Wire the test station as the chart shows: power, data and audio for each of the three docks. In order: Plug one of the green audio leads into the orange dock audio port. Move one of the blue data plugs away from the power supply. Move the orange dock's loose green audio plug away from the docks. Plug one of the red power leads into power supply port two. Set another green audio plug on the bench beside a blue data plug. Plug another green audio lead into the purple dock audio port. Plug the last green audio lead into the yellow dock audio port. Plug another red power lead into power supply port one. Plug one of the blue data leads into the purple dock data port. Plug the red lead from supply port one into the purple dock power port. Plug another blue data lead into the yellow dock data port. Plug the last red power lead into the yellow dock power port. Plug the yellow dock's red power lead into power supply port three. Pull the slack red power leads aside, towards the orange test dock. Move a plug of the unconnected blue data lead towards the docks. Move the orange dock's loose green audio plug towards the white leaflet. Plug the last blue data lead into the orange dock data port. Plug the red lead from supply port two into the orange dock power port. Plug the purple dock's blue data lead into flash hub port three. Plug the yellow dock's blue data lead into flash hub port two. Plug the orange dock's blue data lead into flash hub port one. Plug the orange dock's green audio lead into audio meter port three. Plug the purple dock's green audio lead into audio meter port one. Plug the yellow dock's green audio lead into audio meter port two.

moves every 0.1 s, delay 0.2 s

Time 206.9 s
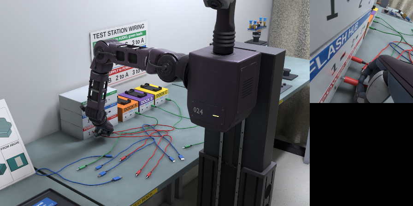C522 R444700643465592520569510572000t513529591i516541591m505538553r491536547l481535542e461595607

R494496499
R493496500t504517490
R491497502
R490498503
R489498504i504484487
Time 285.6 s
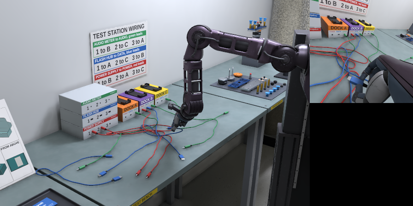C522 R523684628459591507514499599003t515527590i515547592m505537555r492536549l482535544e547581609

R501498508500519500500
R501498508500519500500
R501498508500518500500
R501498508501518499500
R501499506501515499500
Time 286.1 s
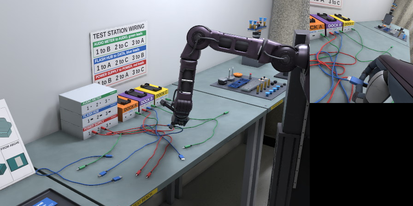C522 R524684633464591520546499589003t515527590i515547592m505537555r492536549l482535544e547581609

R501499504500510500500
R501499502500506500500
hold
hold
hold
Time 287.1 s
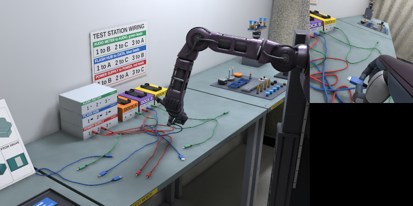C522 R524683638471591528567498575003t515527590i515547592m505537555r492536549l482535544e545583612

B506470442
B506466434
B507464429
B507462425
Rt500504499i501495497 B507461423
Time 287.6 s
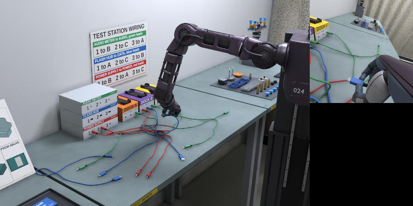C522 R520683665477592533579498561003t515527590i515547592m505537555r492536549l482535544e536583635

B506462426
B506464429
R502499499500500501500 B506468436
B506471443
B505476452
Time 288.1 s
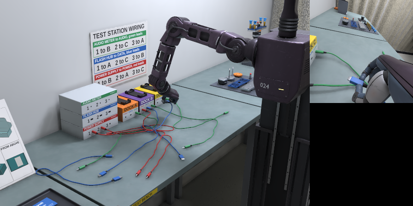C522 R524684706487592538593498536003t515526590i515547592m505537555r492536549l482535544e531583672

B504482464
B503488477
B502494489
hold
hold
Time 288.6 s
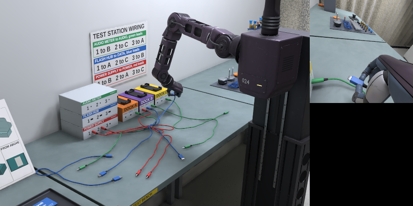C522 R532683728493592540598499521003t515526590i515547592m505537555r492536549l482535544e533583693

hold
hold
hold
R500500499500498500500
R501499499500496500500
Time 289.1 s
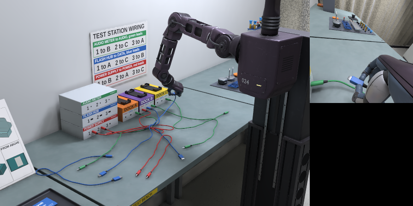C522 R532683728493591540598499520003t515526590i515547592m505537555r492536549l482535544e533583693

R501500500500493500500
R501500502500490500500
R501501503500487500500
R502501504500484500500
R502501504500482500500
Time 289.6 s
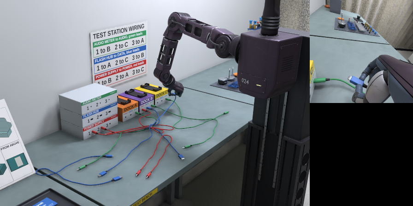C522 R532684728489592539596499529003t515526590i515547592m505537555r492536549l482535544e533582693

R502501504500482500500
R501502503500482500500
R501503504500482500500
R500504504500483500500
R499506504500485500500
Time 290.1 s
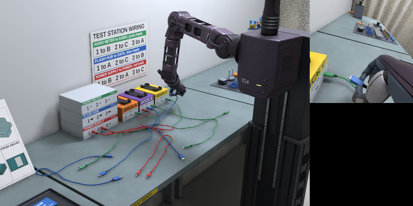C522 R532685731478592534583499556003t515526590i515547592m505537555r492536549l482535544e533581693

R496510506500489500500
R494513507500492500500
R492517508500495500500i501496498
R490519508
R490518507501499501500t499506497
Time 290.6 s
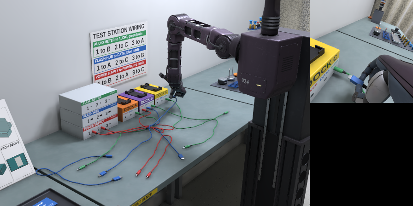C522 R530689734471592527567499574003t515526591i516547591m505537555r492536549l482535544e532585693

R492514505i501495498r500500499
R495510504i501496498m500500499
R497506502500500500500t500505498i500496498
hold
R500501499m500500501
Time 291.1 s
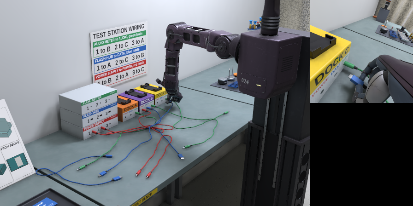C522 R526698738470592527565499576003t514526590i516547592m505537554r492536548l482535544e531594693

R500500499
Rr500500501
hold
R500499499500499499500
R500499499501496499500
R500500500502493498500
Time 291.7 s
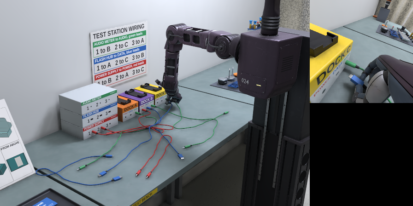C522 R525698738470592527565499576003t514526590i515547592m505537555r492536549l482535544e531595693

R500501500503490496500
R499500500503489496500
R499500500502491497500
R500500500501495498500
hold
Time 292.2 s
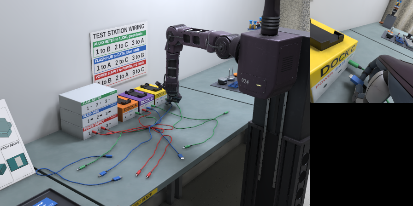C522 R525699738471592526557494582003t515526590i515547592m505537555r492536549l482535544e531596693

hold
hold
hold
R501499500
hold
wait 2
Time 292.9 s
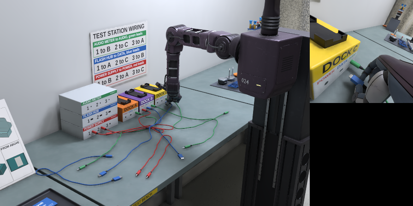C522 R525699739472593526551492586003t515526590i515547592m505537555r492536549l482535544e531597693

R501499499
hold
R500499500501499500500
R498499501501498500500
R495499503500497500500
R493499505500497500500
R493499506
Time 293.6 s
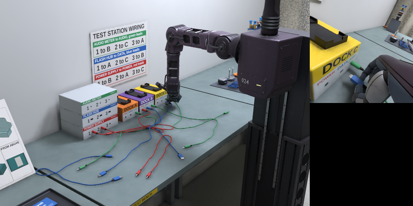C522 R525699739472592526550491586003t515526590i515547592m505537555r492536549l482535544e531597693

R494500505501499500500
R495500503500499500500
R495500503r500500499
R496499502
R497499502
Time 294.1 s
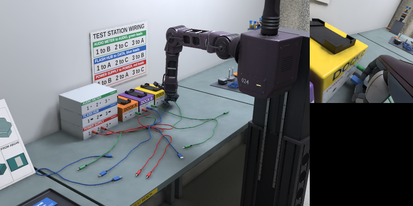C522 R521699742471592525547491588003t515526590i515547592m505537555r492536549l482535544e531598693

Rt501506497i501495498m500500499
Rt501507497i501494497l501500499
Rt501508497r500500499
Rt501509496i501493496m500501499l500500499
Rt502510496i502492496
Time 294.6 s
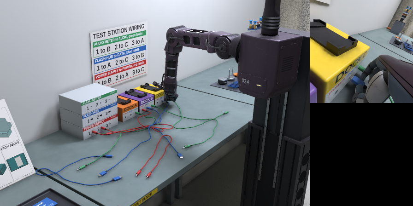C522 R520699743471592525547491588003t514526590i515547592m505537554r492536548l482535544e531598693

hold
Rt502513493i502489493
R497499500500501501500t503520488i503482486m500499501l501500501
R495499500500502501500t504524485i503478482m500499500
R494499500499503501500i504478482
